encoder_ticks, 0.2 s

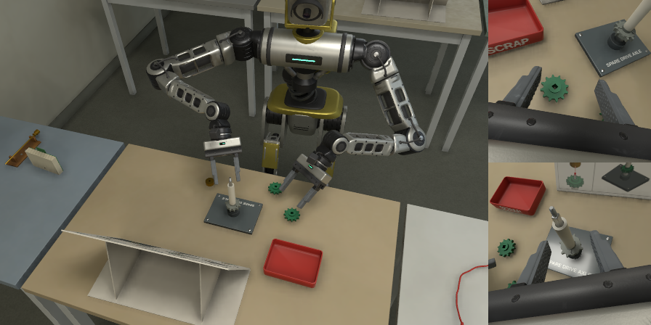R joints 72 60 -80 123 -138 54 52, 508 -162 136, 71 30 -64, 39 -92 0, 55. L joints 36 33 -50 117 -147 62 22, 484 34 79, 59 -50 -63, -65 -76 0, 75. Torso joints 419. Base. Camera 1282 129 1070, -66 -20 -72, -24 97 -5
2867,2729,1137,3447,480,2661,2639,55,2463,2424,1476,3377,381,2753,2298,75,419,0,0,2048

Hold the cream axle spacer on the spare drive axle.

2854,2681,1134,3400,461,2654,2637,55,2530,2373,1465,3329,436,2783,2261,75,419,0,0,2048
